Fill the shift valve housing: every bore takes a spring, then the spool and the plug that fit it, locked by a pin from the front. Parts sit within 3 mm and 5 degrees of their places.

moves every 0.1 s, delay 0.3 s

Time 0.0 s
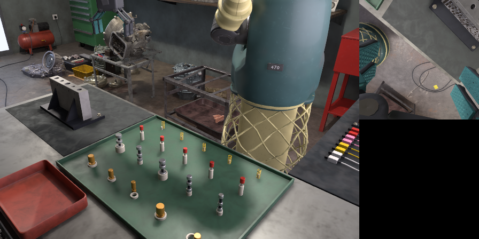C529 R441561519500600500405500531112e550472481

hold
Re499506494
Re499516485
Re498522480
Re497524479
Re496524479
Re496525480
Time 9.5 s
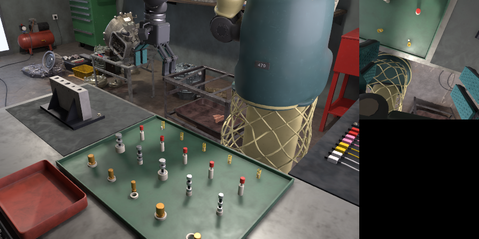C529 R481578473496600502423496564112e548443539

R503500499499501499500
R501500499
hold
hold
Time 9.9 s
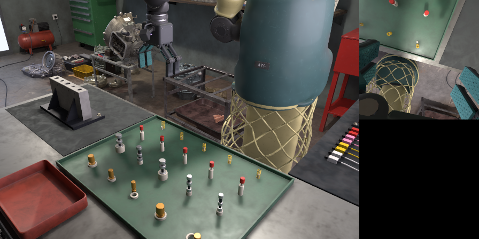C529 R485578470499600500426499567112e548444538

R500503500500500500460
R500509501500500500460
R499518501500500500460
R499527500500500500460
R500537500500500500460
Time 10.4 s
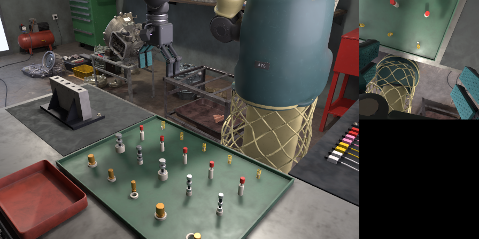C529 R485578470500600500426500567110e548444538

R500543501
R501543501
R502540501500500500500
R502539500
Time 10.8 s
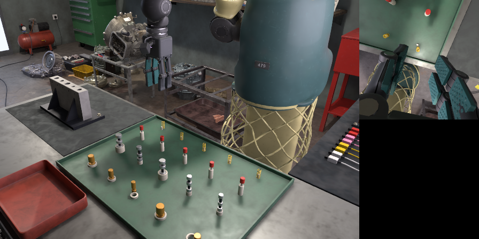C529 R484590470500600500426500567032e542447532

R502538500
R501530500
R500519500
R500508501
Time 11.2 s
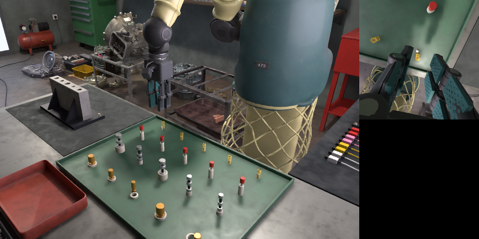C529 R485608470500600500426500567030e533453522

hold
hold
hold
R499505500
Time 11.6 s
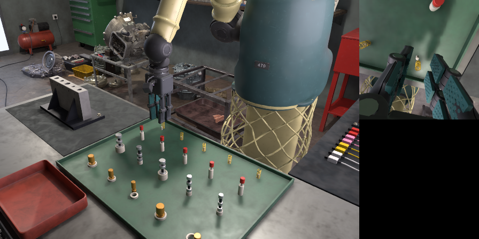C529 R485618470500600500426500567030e528458517

R498511500
R498513500
R499512500
R501507500
R501503500
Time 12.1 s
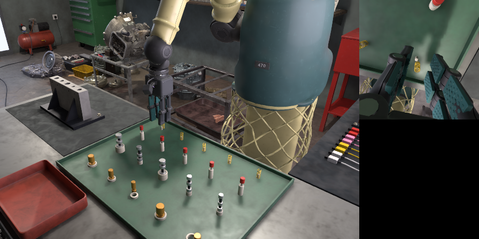C529 R484620470500600500426500567030e526459516

R500501500
hold
R500500500500500500477
hold
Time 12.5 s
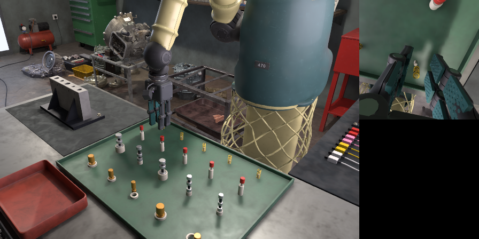C529 R484624470500600500426500567030e525461514

hold
hold
R500500500
hold
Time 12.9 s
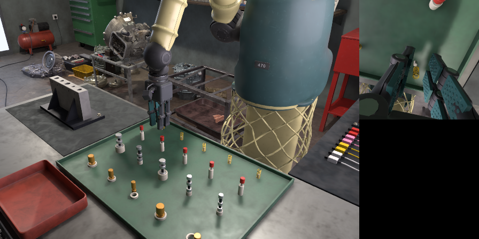C529 R484624470500600500426500567016e524461514

R500499500
R500495500
R501490500
R501483500
R502477499
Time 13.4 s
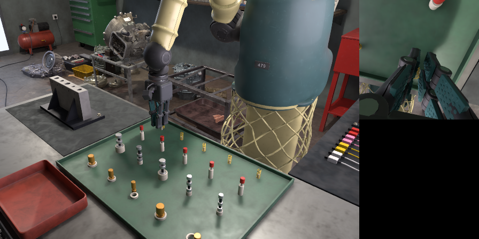C529 R484623471500600500426500567009e524461514

R501477500e516489510
R500480501e514491509
R500486501e508494508
R499492501
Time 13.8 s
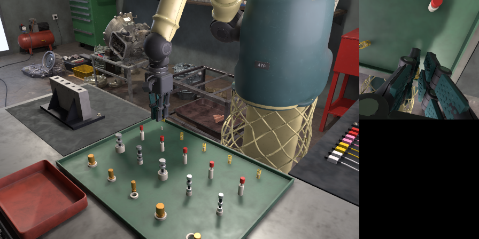C529 R484615470500600500426500567009e528457518

R499496500
hold
hold
hold
